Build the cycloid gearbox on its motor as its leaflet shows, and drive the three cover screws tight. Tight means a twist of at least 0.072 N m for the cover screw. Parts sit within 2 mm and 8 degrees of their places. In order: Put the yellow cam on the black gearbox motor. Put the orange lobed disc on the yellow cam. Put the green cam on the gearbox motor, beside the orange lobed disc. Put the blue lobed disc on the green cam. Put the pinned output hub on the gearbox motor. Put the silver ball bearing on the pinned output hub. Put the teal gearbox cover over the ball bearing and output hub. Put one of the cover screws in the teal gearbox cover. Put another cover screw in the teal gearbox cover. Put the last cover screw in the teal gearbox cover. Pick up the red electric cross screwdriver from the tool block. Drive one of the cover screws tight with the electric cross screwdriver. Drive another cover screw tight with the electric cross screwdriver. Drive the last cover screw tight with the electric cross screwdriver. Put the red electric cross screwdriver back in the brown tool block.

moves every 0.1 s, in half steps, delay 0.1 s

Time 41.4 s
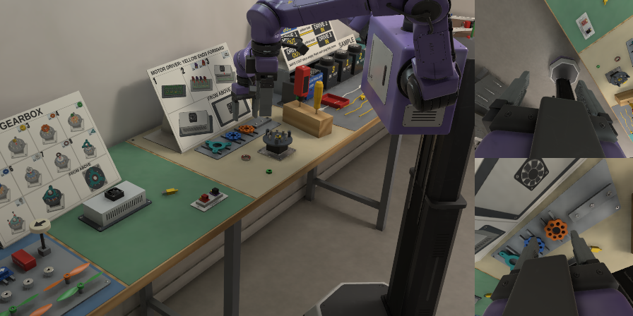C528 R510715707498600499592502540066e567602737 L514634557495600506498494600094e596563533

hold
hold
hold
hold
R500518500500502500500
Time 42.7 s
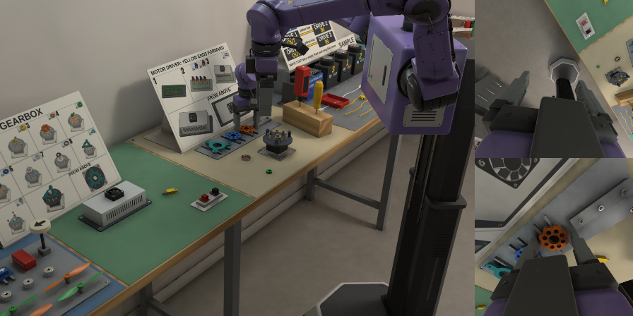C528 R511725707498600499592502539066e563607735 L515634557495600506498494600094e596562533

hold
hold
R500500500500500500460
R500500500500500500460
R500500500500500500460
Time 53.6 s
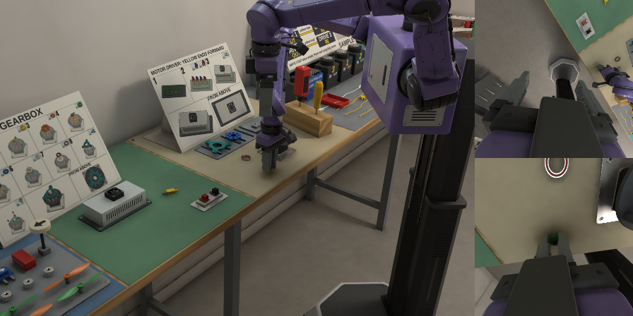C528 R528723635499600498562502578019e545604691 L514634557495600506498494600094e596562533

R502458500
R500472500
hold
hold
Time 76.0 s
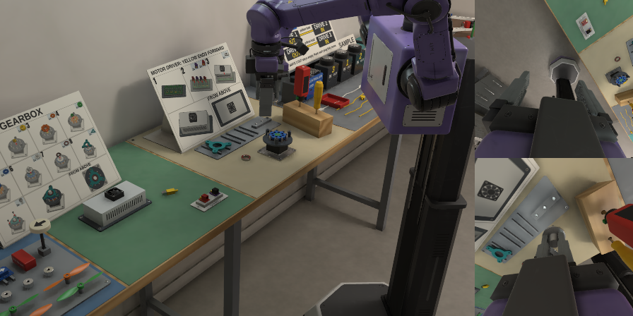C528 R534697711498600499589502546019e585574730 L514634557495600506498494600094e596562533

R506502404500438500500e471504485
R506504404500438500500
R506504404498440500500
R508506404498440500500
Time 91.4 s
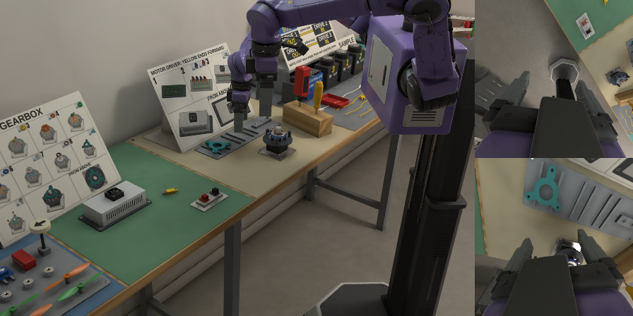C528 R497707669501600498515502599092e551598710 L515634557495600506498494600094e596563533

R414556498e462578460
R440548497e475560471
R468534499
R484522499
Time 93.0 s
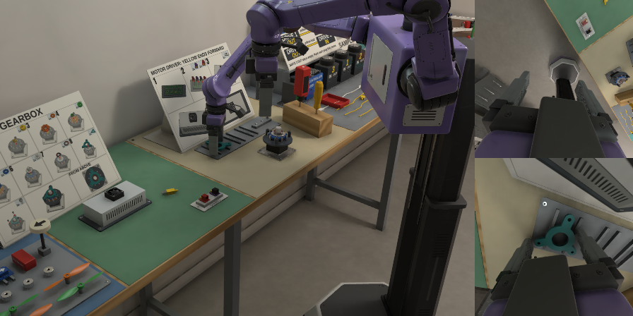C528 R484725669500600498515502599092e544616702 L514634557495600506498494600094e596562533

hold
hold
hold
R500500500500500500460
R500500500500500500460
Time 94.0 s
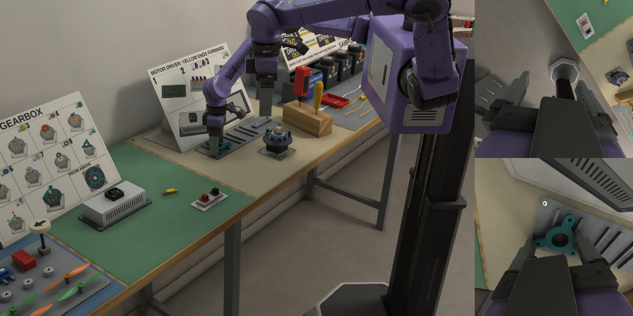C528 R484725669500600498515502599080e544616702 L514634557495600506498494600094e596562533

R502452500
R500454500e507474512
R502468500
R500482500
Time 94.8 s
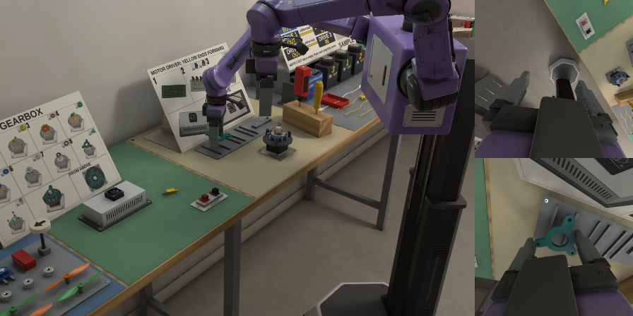C528 R484717669500600498515502599080e545611704 L514634557495600506498494600094e596563533

R502454500
R500440500
R502444500
R502462500
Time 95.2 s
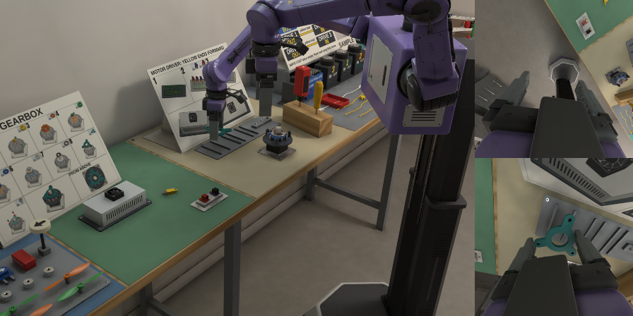C528 R484709669499600498515502599080e547606705 L515634557495600506498494600094e596563533

R500478500
hold
hold
hold
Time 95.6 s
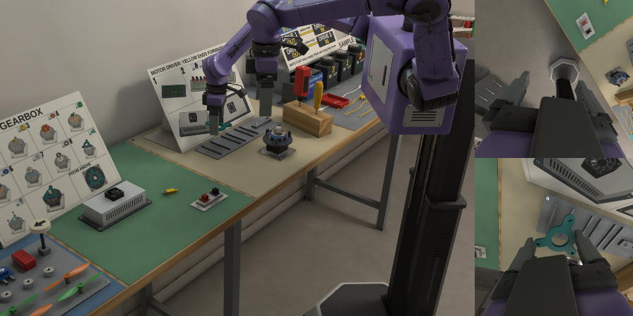C528 R484707668500600498515502599080e547605705 L514634557495600506498494600094e596563533

hold
B500500496
B500500484
B500500467
R500500506 B500500450
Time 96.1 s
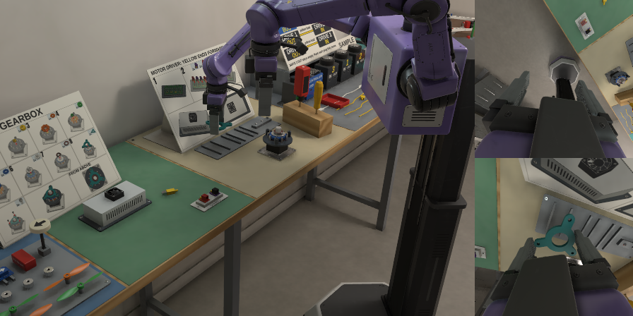C528 R486707672500600498518502598080e551605709 L513634560495600506501494600094e592563535

L498498508 B500500438
R502500508 B500500430
B500500429
B500500433
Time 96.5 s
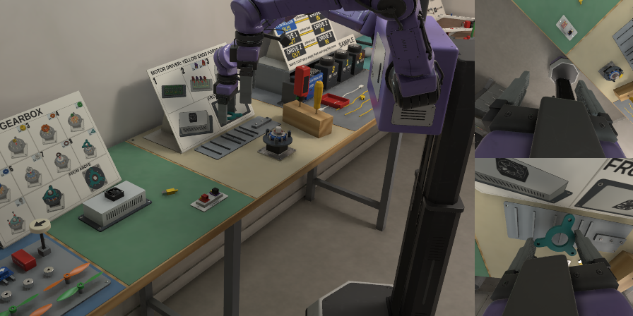C528 R496707699499600498535502594080e568604724 L503634584496600507519494598094e576563545

L502500498 B500500442
B500500455
B500500472
R499500496 L501500496
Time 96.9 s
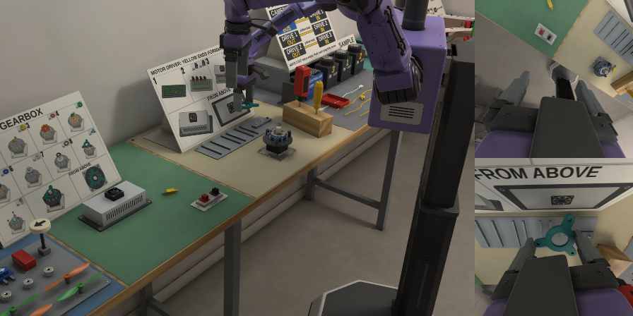C528 R510707720499600498549502587080e582604732 L498634605497600507534494594094e565563554

R496500495 L500500494
hold
hold
hold
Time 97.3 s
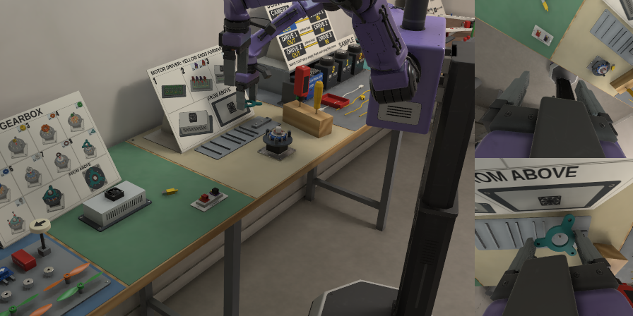C528 R510707720499600498550502587080e582605731 L498634605497600507535494594094e565563554

hold
hold
hold
hold
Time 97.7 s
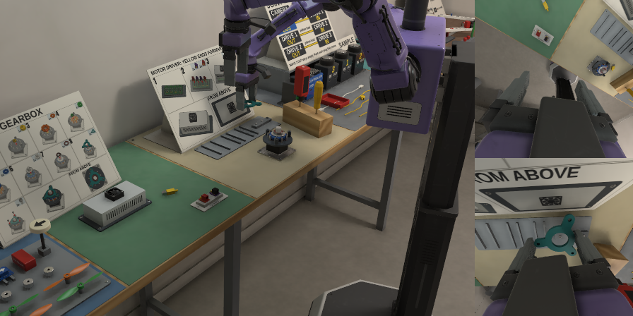C528 R510707720499600498550502587080e582605731 L498634605497600507534494594094e565563554

R508486480500496500500
R520472459500492500500
R535460429500484500500
R550454403500480500500
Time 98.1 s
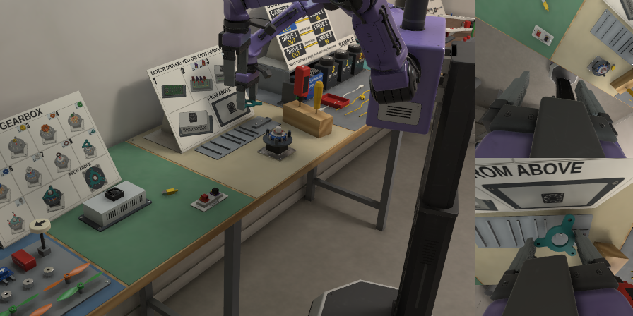C528 R512704715499600498547502588080e583601731 L498634605497600507534494594094e565563554

R560458383500476500500e514440478
R565464373499476498500e509446472
R565476368499474498500e502454463
R565486368499476498500e494462456
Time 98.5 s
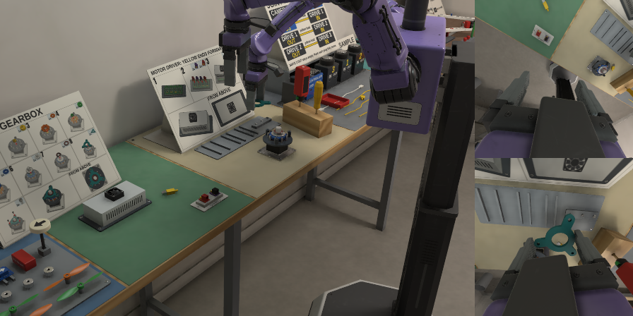C528 R520698699499600498537502593080e585592727 L498634605497600507534494594094e565563554

R567498366499474498500e487468449
R568508370499476498500e483476444
R561522380500476500500e476488443
R552534398500478500500
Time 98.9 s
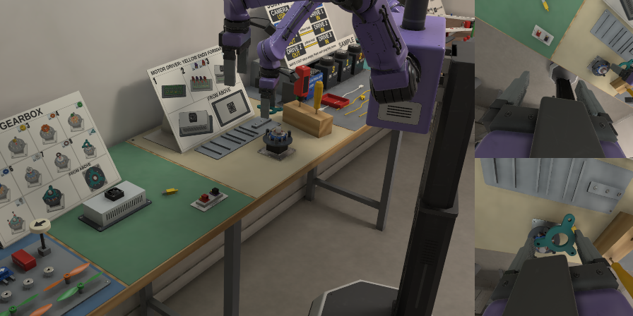C528 R531699676500600499522502597080e582587718 L498634605497600507534494594094e565563554

R533542430
R519546462
R508538485
R501526497498498501500
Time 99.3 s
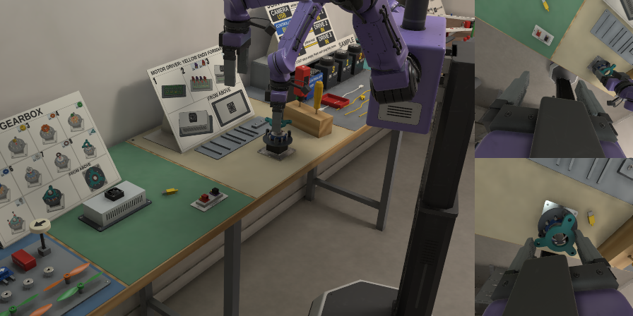C528 R536705667500600499516501599080e578589712 L498634605497600507534494594094e565562554

hold
hold
hold
hold
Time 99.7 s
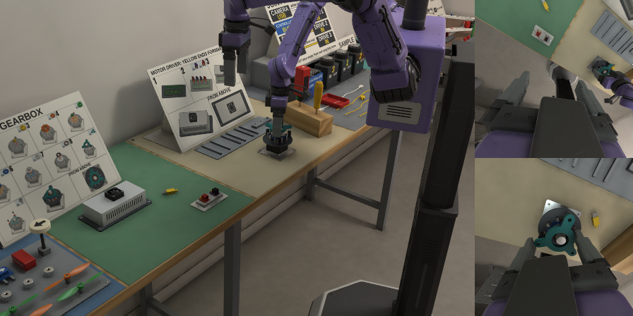C528 R536707667500600498515502599080e578590712 L498634605497600507534494594094e565562554

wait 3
R503504501
R505506503
hold
R503506501
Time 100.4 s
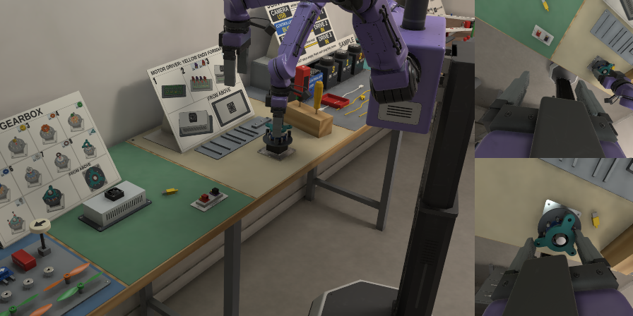C528 R536707667500600498515502599080e578590712 L498634605497600507534494594094e565562554

R502508499
R502514499
R500512500
hold
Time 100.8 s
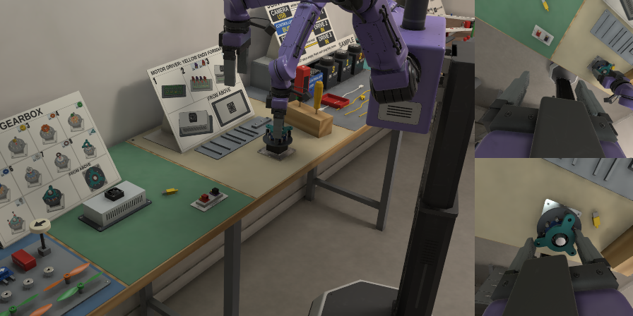C528 R536709667500600498515502599080e577591711 L498634605497600507534494594094e565562554

hold
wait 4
R500502500
R500500500
R501498502
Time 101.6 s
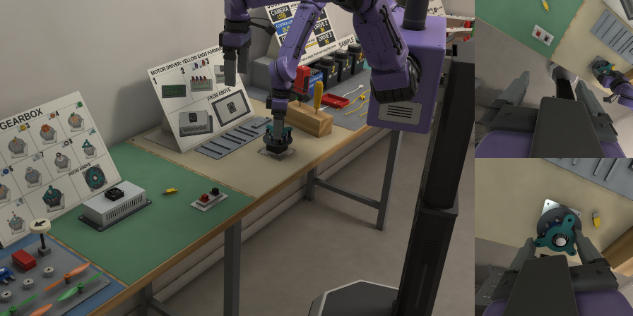C528 R536709667499600498515502599080e577591711 L498634605497600507534494594094e565562554

hold
hold
R499500503
R501504502
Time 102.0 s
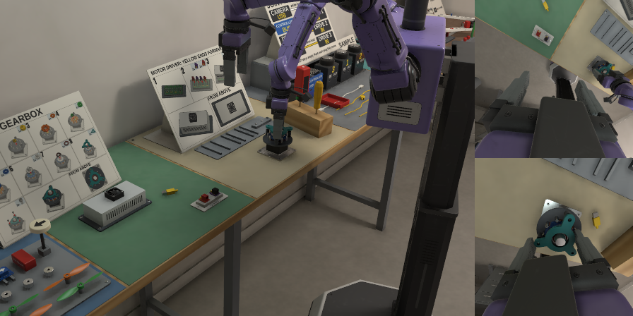C528 R536709667500600498515502599080e577591711 L498634605497600507534494594094e565562554

R500508500
R500508500
hold
hold
hold
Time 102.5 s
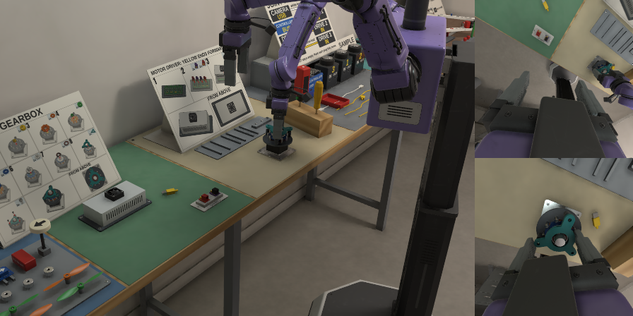C528 R536709667499600498515502599080e577591711 L498634605497600507534494594094e565562554

hold
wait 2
R500502500
R500498500
hold
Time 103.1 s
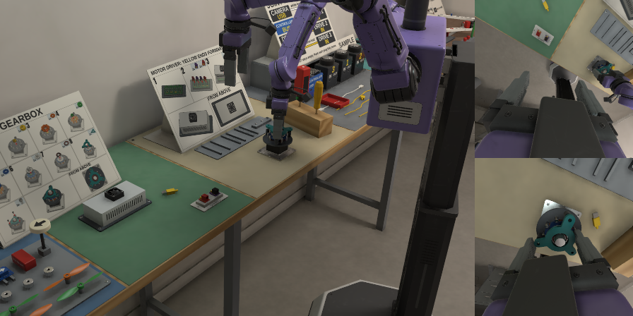C528 R536709667499600498515502599080e577591711 L498634605497600507534494594094e565562554

hold
hold
hold
R500502500
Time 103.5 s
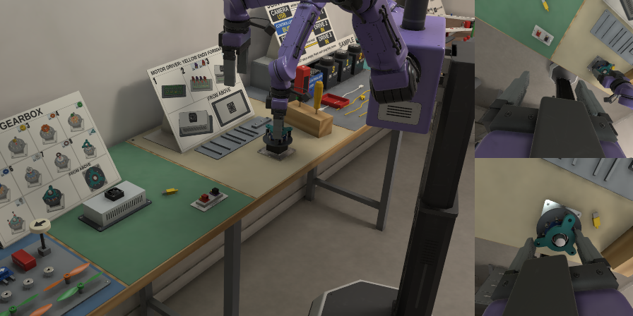C528 R536709667500600498515502599080e577591711 L498634605497600507534494594094e565562554

R500506500
R500508500
hold
hold
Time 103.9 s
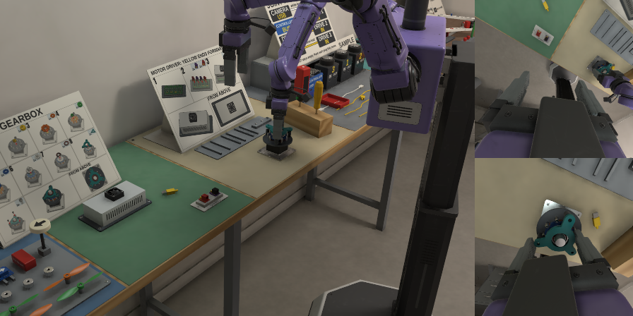C528 R536709667499600498515502599080e577591711 L498634605497600507534494594094e565562554

hold
hold
hold
hold
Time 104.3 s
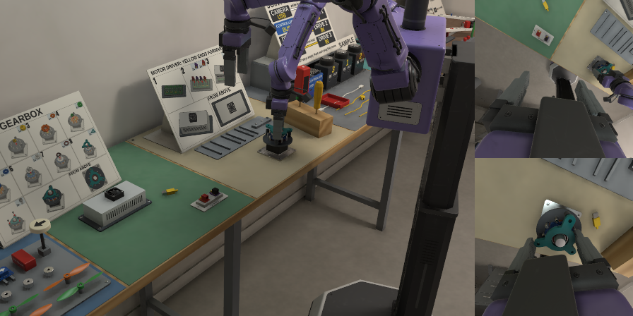C528 R536709667499600498515502599080e577591711 L498634605497600507534494594094e565562554

R500502500
R500500500
hold
R498500501
hold
R498502501
R498504501e497510505
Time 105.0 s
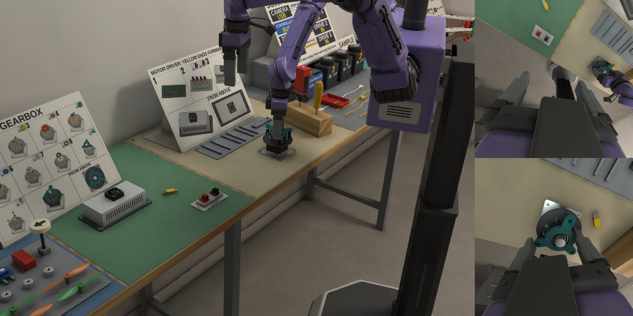C528 R536709667500600498515502599080e577591711 L498634605497600507534494594094e565562554

R500506500
hold
R500504500
hold
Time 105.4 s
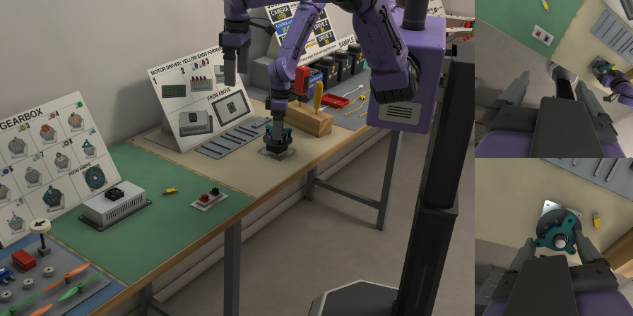C528 R536710667500600498515502599080e577592712 L498634605497600507534494594094e565563554

hold
hold
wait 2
R500502500
R499504498
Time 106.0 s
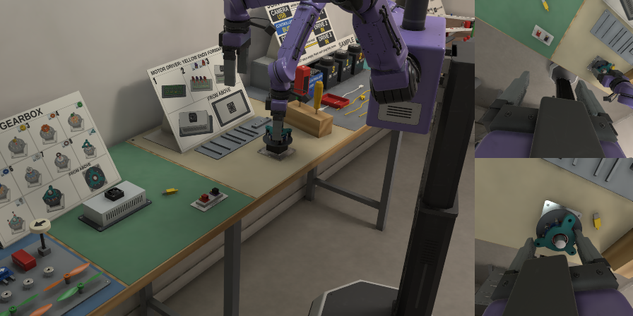C528 R536710667500600498515502599080e577592712 L498634605497600507534494594094e565563554

hold
R499502498500500500514
R500500500500500500509
R500500500
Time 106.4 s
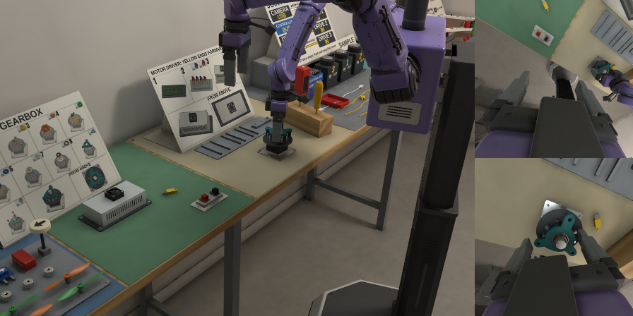C528 R536710667500600498515502599089e576593711 L498634605497600507534494594094e565563554

hold
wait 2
R502480499
R499460504
R491444524
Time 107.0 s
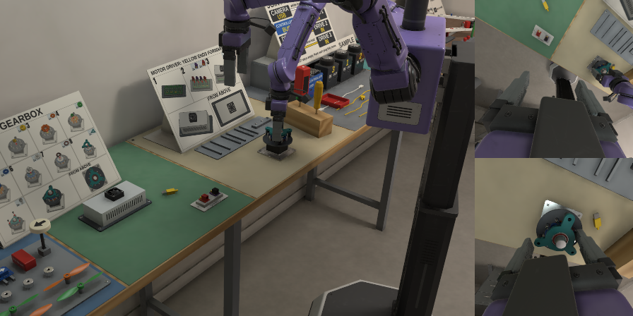C528 R536707668500600498515502599089e577591712 L498634605497600507534494594094e565563554

R482442553500500500460
R473448583500500500460e537490566
R464460607500500500460
R460476621500500500469
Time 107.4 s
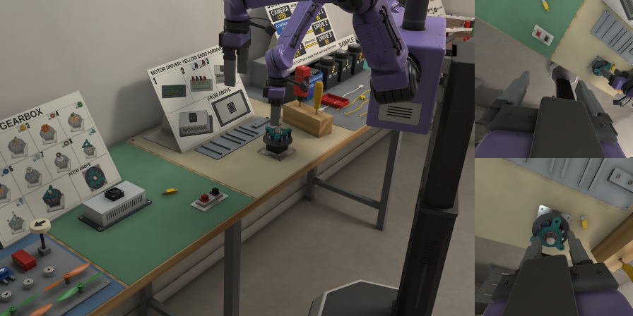C528 R531699680499600498515502599030e583588720 L498634605497600507534494594094e565563554

R457492628
R457508629
R459522628e515546556
R459538623
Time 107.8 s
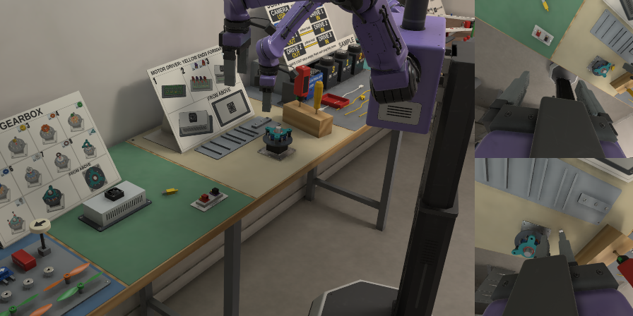C528 R525700697500600498515502599022e587592730 L498634605497600507534494594094e565562554

R462554618
R469568601
R476576580
R484570552
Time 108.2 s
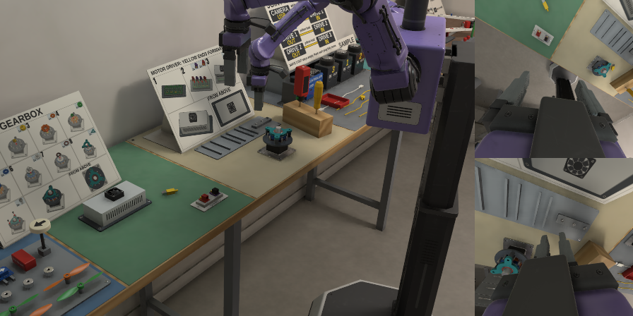C528 R520709714500600498515502599022e586602736 L498634605497600507534494594094e565563554

R490556527
R493538511
R497524503
R500512500500500500500
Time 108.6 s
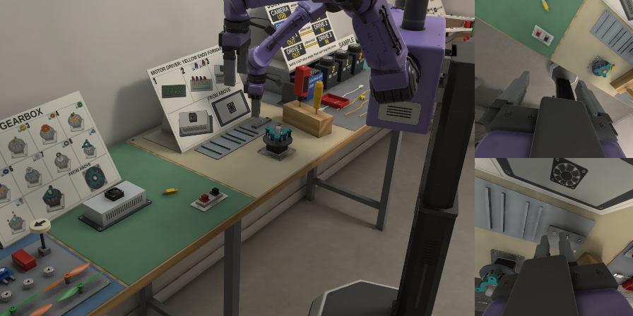C528 R519717717500600498515502599022e584607735 L498634605497600507534494594094e565563554

hold
hold
hold
R499514498500500500503e499514503
R501528497
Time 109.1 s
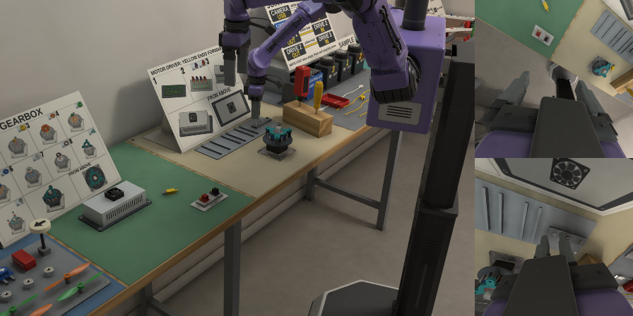C528 R519717717500600498515502599025e584608735 L498634605497600507534494594094e565563554

R501540497500500500495
R502540499
R500530500
R500518500
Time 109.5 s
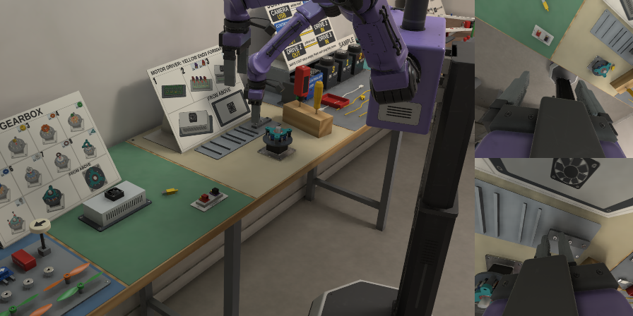C528 R519723717500600498515502599020e583612735 L498634605497600507534494594094e565563554

R500508500
R502504499
hold
hold
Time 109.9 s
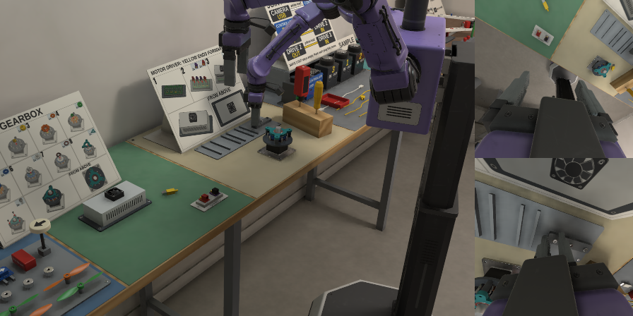C528 R519725717500600498515502599020e582612735 L498634605497600507534494594094e565563554

hold
R500500500500500500493
hold
hold
R500500500500500500504
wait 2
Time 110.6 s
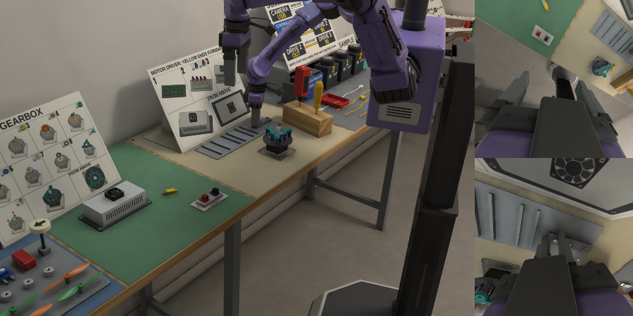C528 R519725717500600498515502599014e582613735 L498634605497600507534494594094e565563554

R500500500500500500495
hold
R500500500500500500495
R500500500500500500497
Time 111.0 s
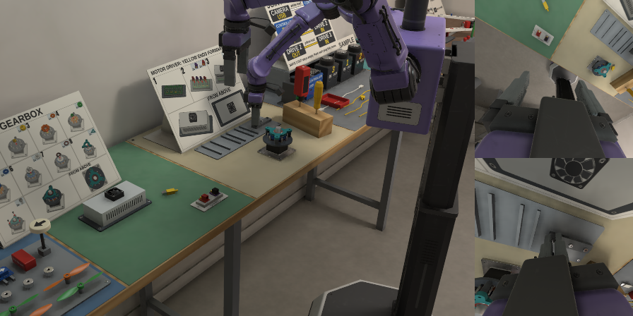C528 R519725717500600498515502599008e582613735 L498634605497600507534494594094e565563554

hold
R500500500500500500497
R500494500
R500486500
R500474500
R500462500
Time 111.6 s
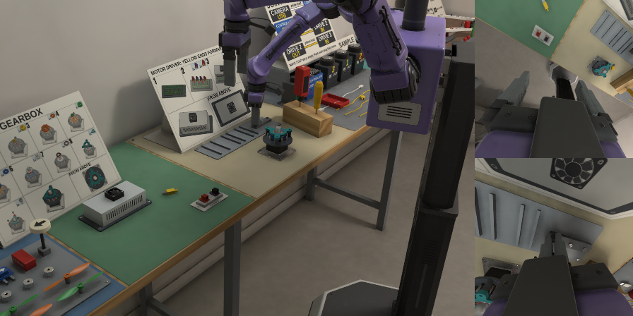C528 R519723717500600498515502599008e583611735 L498634605497600507534494594094e565563554

R500456500
R500456500
R500462500
R500474500
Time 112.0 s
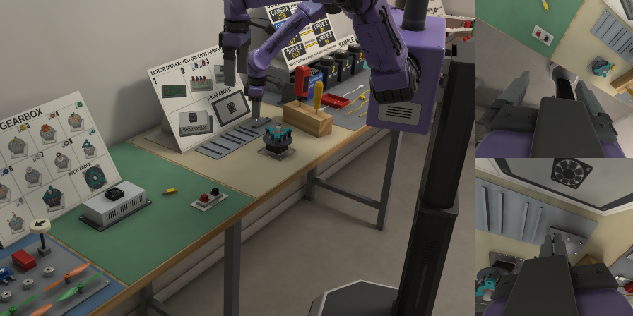C528 R519716717500600498515502599008e584607735 L498634605497600507534494594094e565563554

hold
R500494500
hold
R500498500
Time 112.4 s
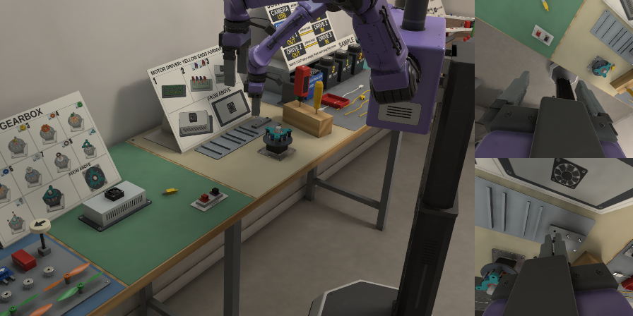C528 R519715717500600498515502599008e585606735 L498634605497600507534494594094e565563554

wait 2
R506494475e502494499
R512488447
R519474411
R523460387
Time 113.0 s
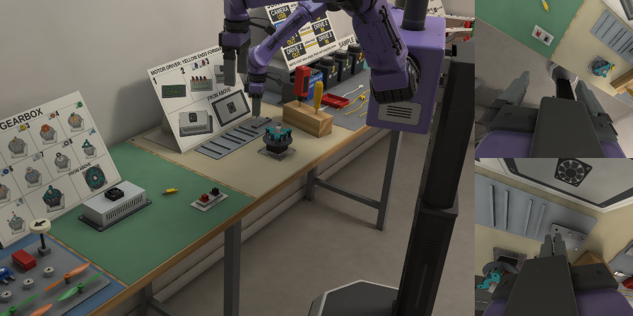C528 R520714713500600498515502599008e584604734 L498634605497600507534494594094e565563554

R528448370e485446450
R530444363e488444445
R529448366e487450443
R526458377e485460442
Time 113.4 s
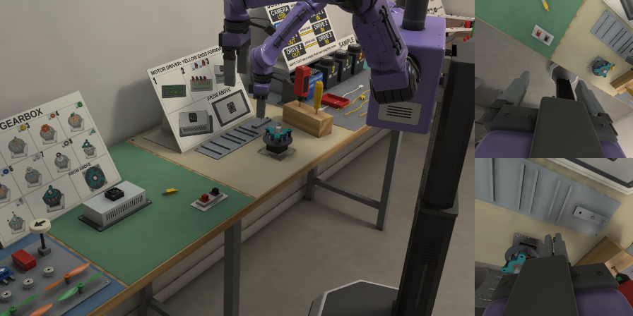C528 R524706693500600498515502599008e582595726 L498634605497600507534494594094e565563554

R521478404
R516500434
R511512463
R504514482
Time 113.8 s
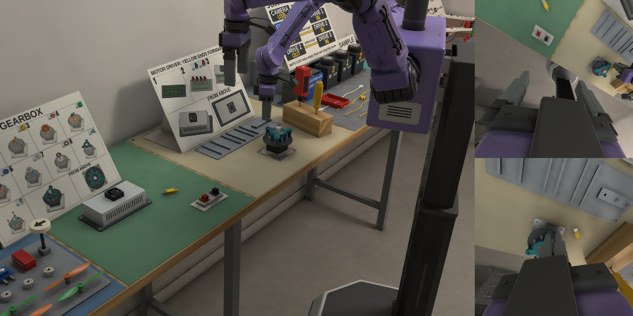C528 R527703678500600498515502599008e580592719 L498634605497600507534494594094e565562554

hold
hold
hold
hold
